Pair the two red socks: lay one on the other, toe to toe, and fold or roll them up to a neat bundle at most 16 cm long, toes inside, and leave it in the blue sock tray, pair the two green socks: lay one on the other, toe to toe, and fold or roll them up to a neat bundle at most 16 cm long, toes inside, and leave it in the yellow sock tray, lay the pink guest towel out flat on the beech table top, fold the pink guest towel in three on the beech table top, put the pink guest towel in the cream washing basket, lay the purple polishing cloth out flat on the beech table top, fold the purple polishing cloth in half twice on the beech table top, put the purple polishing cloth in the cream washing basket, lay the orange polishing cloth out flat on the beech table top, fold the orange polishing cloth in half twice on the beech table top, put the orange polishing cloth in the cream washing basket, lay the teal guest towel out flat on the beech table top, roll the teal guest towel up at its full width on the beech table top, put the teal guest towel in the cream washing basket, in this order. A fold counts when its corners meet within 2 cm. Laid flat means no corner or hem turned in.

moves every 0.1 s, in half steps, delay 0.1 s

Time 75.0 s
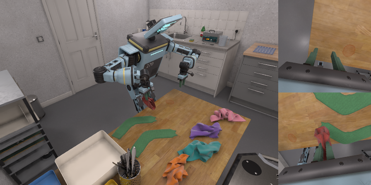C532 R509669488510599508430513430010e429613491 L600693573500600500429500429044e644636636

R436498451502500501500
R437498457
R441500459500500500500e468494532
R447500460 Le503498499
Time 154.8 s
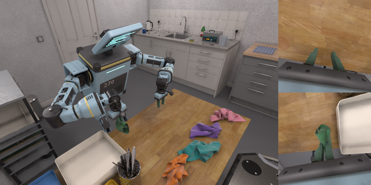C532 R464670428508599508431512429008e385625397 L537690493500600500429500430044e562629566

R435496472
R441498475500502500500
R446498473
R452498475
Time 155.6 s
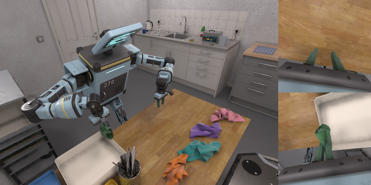C532 R440668417509599509430513430008e358620403 L537690493500600500429500430044e562629566

hold
hold
hold
hold
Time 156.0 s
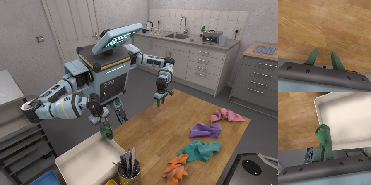C532 R440668416509599509429513431008e358620403 L537690493500600500429500430044e562629566

hold
B501499500
B502495500
B504489500
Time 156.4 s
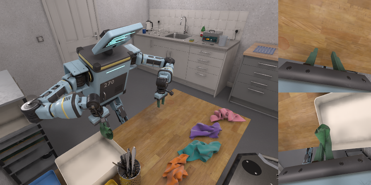C532 R440668416509599509429513431008e358620403 L537690493500600500429500430044e562629566

B507483500
B510478500
B512474501
B513471501
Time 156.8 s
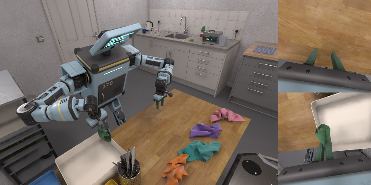C532 R437668410509599509429513431008e356620397 L535690487500600500429500430044e560629559

B515467500
B516465500
B516463501
B516464501
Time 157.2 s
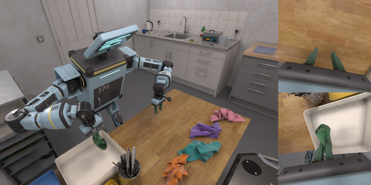C532 R432668396509599509429513430008e351620382 L529690473500600500429500429044e554629545

B515465500
B515467500
B514469501
B512473501
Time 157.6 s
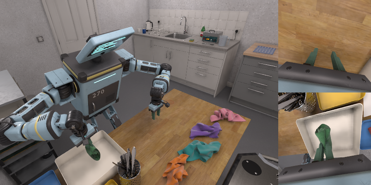C532 R426668380509599509429513430008e345620367 L523690457500600500429500429044e548629530

B510477500
B508482500
R501498503500500500500 B505488500
B503494500
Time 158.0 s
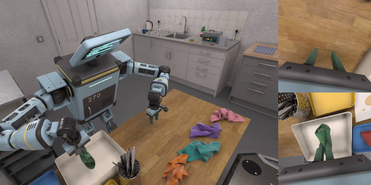C532 R423668370509599509429513430008e341620356 L520690448500600500429500429044e544629520

hold
R501500503500500500500
hold
hold
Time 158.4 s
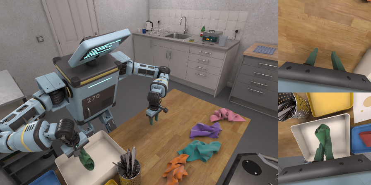C532 R422668368509599509430513430008e340620355 L519690445500600500429500429044e544629518

hold
hold
hold
hold
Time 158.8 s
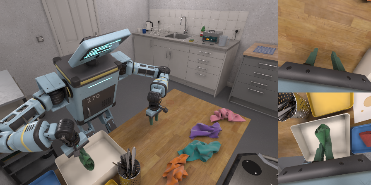C532 R422668368509599509430513430008e340620355 L519690445500600500429500429044e544629518

hold
hold
hold
hold
R512500486
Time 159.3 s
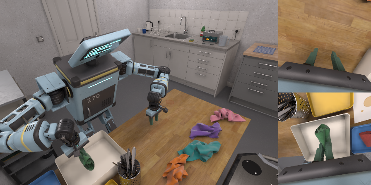C532 R422668368509599509430513430008e340620355 L519690445500600500429500429044e544629518

R526500471
R539500460
R545502454
R550506450
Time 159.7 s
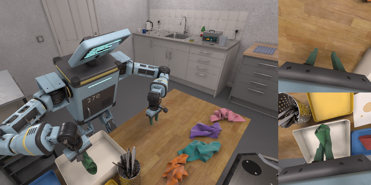C532 R428668362509599510430513430008e345621353 L519690445500600500429500429044e544629518

R553508445
R557512441
R558518439
R558526439e560508493
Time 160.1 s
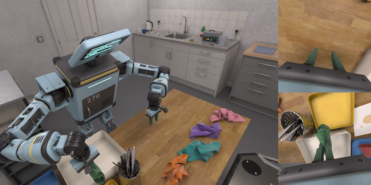C532 R438670351509599510430513430008e356624350 L519690445500600500429500429044e544629518

R557534441
R554546443
R546558448
R534564462
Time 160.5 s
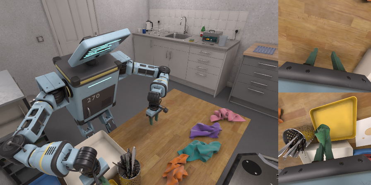C532 R451679337509599510430513430008e370627349 L519690445500600500429500429044e544629518

R526570476
R514570487
R506564497499502497500
R503556499
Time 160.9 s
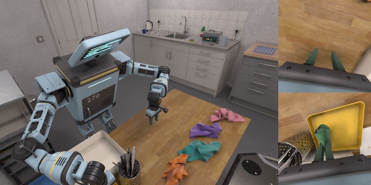C532 R456691333509599510430513430008e378633351 L519690445500600500429500429044e544629518

R501548498e505514503
R497536494501500498500
R490524490503500495500
R483522486506500494500
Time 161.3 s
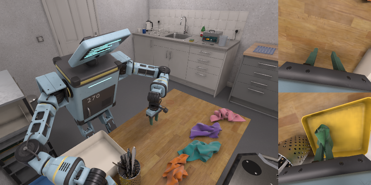C532 R456702332510599510429514431008e378637352 L519690445500600500429500429044e544629518

R479524481506500494500
R476528477506500494500
R474530473506500494500
R471530474506500494500
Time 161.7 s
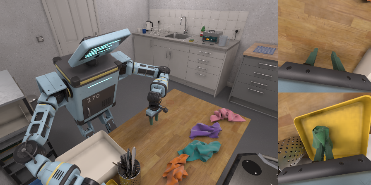C532 R451708327515598515431521431008e375639352 L519690445500600500429500429044e544629518

R469528473506502494500
R473526475506500494500
R476526477505500496500
R482524483505500496500
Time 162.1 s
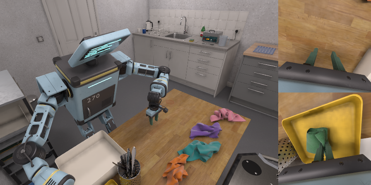C532 R445714322519596519432527432008e373642353 L519690445500600500429500429044e544629518

R486522488503500495500
R492514493502500497500
hold
R498506499
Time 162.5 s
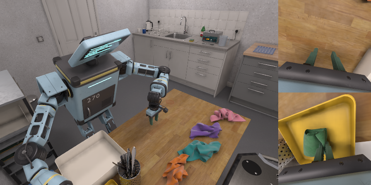C532 R443717320522595521433531433008e373643354 L519690446500600500429500429044e544629518

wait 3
R496504495498502503505
R492502491494502506518
R490502490493500508500
R492498493493500508512
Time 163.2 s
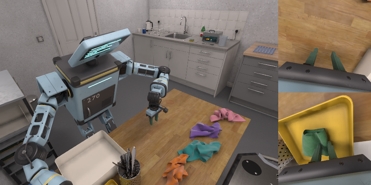C532 R442717319521596521432530433019e373643354 L519690445500600500429500429044e544629518

R492498493493500508500
R492498491493500508500
R492496491494500506500
R490496490494500506496
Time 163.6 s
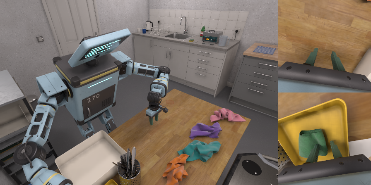C532 R440717317515598515430522432038e373642353 L519690445500600500429500429044e544629518

R488496489495500504500
R488496489495500504500
R488494489495500504500
R490492490495500504500
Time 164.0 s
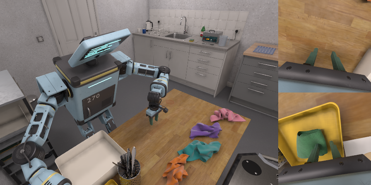C532 R438716314512599512430517431034e372641353 L519690445500600500429500429044e544629518

R492476493495500504500e492480493
R497456498
R496440502499500502500
R496436507498500503504
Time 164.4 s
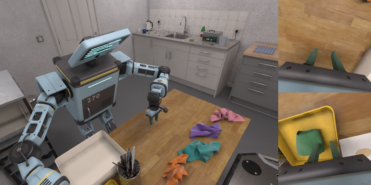C532 R436710313510599508429513431034e370637352 L519689445500600500429500429044e544629518

R495430513
R492424521499500502500
R489422531499500502500
R486420540498500503500
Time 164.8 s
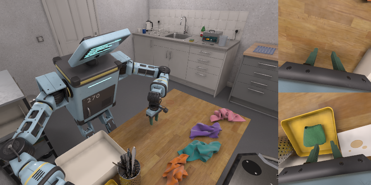C532 R435696316508599507429510430038e365632350 L519690445500600500429500429044e544629518

R481424556
R479432569499500502500e455468502
R479446585499500502500
R482458596501500503500
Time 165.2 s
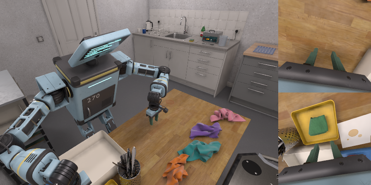C532 R432679327506600505429508430038e355625351 L519690445500600500429500429044e544629518

R485470602501500503500
R488482604498500503504
R493494604
R497500602501500503500
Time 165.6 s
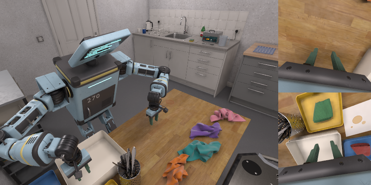C532 R428672348504600503429505430038e348623352 L519690445500600500429500429044e544629518

R500506599501500503500
R505510595499498502500e525506493
R506512589499498502500
R508512583499500502500
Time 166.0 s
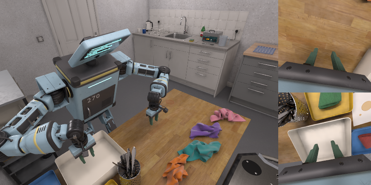C532 R428673370503600502429503430042e351624351 L519690445500600500429500429044e544630518

R507514576500500504500
R507514569
R505514559499500502500
R502512548
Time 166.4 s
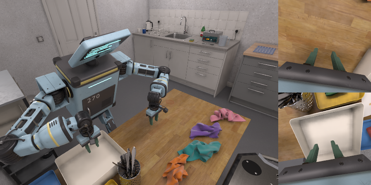C532 R429675384501600501429501430042e360628350 L519690445500600500429500429044e544630518

R500506528499500502500
R501502510
hold
R500500500
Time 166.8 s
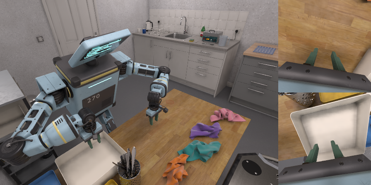C532 R430677393500600500429500430042e366630350 L519690445500600500429500429044e544630518

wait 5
B500501500
B500503500
B500506500
B500510500
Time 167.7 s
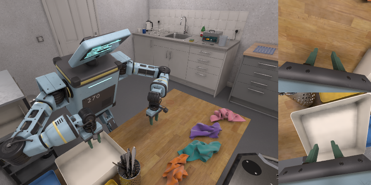C532 R430677393500600500429500430042e366630350 L519690446500600500429500429044e544630518

B500513500
B500516500
B500519499
B500522499
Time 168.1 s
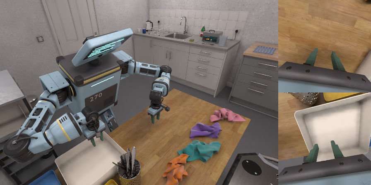C532 R434677397500600500429500430042e369630354 L523690449500600500429500429044e548630522

B500525500
B499527500
B499530500
R501498503 B500532499
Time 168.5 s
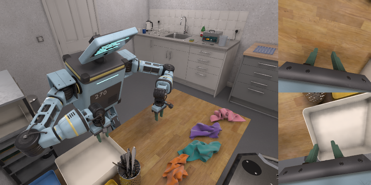C532 R441677404500600500429500430042e377630361 L530690457500600500429500429044e555630529

B500533499
B500535499
B500537500
R500500500 B500538500
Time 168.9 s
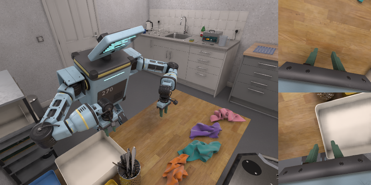C532 R451677414500600500429500430042e387630372 L540690467500600500429500429044e565630539

B500539499
B500540499
B500540499
B500539500
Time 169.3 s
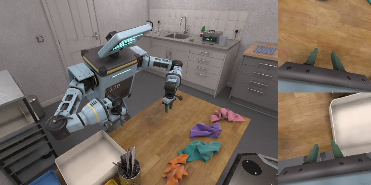C532 R462677426500600500428500430042e398630384 L552690478500600500429500430044e577630551

B499539500
B499539499
B500539499
B500537499
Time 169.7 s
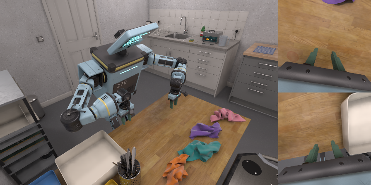C532 R474677438500600500428500430042e410630396 L564690490500600500429500430044e589630563

B500535500
B500534500
B500533499
B500531499
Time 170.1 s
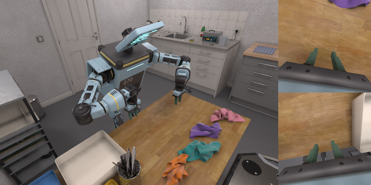C532 R485677449500600500428500430042e421630407 L575690501500600500429500430044e600630574

B500528500
B500525500
B500523499
B500520499
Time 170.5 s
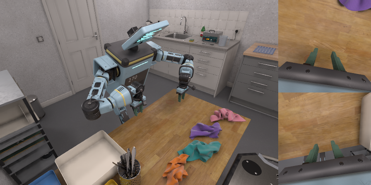C532 R494677458500600500428500430042e429630416 L584690510500600500429500430044e609630582

B500517500
B500514500
B500511500
B499508500
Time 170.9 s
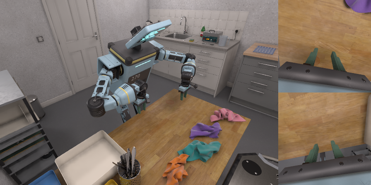C532 R499677463500600500428500431042e435630421 L589690515500600500429500430044e614630587

B499505500
hold
hold
hold
